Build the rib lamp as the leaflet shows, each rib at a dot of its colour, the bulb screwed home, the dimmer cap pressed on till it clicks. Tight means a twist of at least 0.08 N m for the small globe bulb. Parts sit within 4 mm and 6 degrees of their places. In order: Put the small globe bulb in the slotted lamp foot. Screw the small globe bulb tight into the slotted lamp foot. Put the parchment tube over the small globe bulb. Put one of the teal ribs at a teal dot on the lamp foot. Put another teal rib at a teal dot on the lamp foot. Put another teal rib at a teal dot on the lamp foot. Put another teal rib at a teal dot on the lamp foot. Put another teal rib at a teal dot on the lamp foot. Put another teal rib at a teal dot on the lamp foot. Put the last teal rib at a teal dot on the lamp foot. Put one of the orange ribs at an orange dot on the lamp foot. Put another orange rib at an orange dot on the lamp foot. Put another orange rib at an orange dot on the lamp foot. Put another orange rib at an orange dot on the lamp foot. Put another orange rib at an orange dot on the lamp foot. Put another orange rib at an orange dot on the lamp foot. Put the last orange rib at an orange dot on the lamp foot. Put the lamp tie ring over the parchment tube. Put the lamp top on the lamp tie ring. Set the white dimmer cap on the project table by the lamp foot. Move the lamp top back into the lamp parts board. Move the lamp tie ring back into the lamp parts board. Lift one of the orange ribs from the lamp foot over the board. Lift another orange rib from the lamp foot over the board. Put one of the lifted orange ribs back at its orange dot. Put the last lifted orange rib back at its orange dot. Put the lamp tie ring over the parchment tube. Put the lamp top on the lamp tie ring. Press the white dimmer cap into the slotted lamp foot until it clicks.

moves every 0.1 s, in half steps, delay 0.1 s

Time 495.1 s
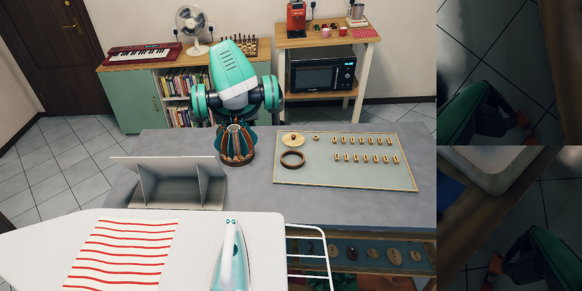C539 R476907554563575478423563492000t515540624i516554624m507545563r490543556l478541551e436796621 L521908562445577467425437480000t515461625i516447625m506455562r490457556l478458551e558796624

R503482500 L497482500
R503484500 L497484500
R501486501 L497484500
R501488501 L499488501
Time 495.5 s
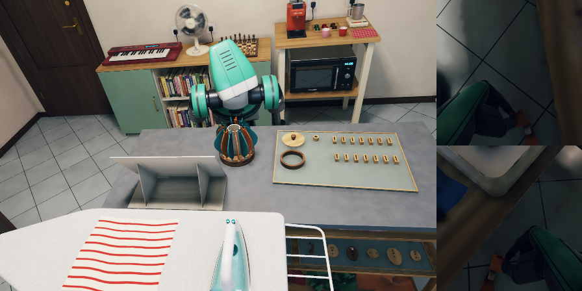C539 R477903554563575478423563492000t515540624i516554624m507545563r490543556l478541551e434796623 L520904561445577467425437480000t515461625i516447625m506455562r490457556l478458551e559796627

Rt501509497 L500492500
R501496499
L500498500
hold
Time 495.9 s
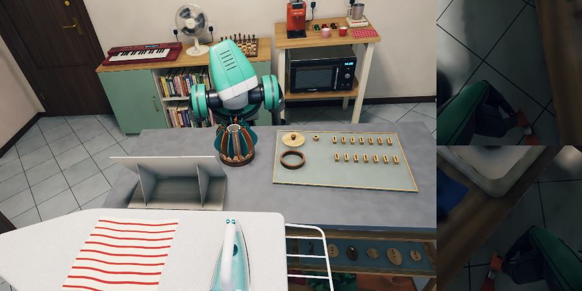C539 R477902554563575478423563492000t515540624i516554624m507545563r490543556l478541551e434796624 L520903561445577467425437480000t515461625i516447625m506455562r490457556l478458551e560796628

hold
hold
R500496503 L500498503
R500482514500502500500 L499484510499504501500
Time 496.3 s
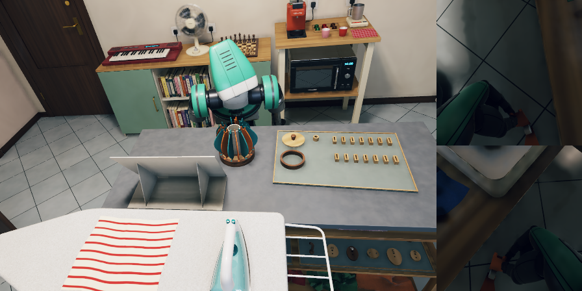C539 R477902554563575478423563492000t515540624i516554624m507545563r490543556l478541551e434796624 L520903561445577467425437480000t515461625i516447625m506455562r490457556l478458551e560796628

R499468527500504500500 L499468518499506501500e530494523
R499456533500506500500 L498454520500506500500e536492529
R499450530500506500500 L496450521501506501500
R498448528500506500500 L496448518501506501500
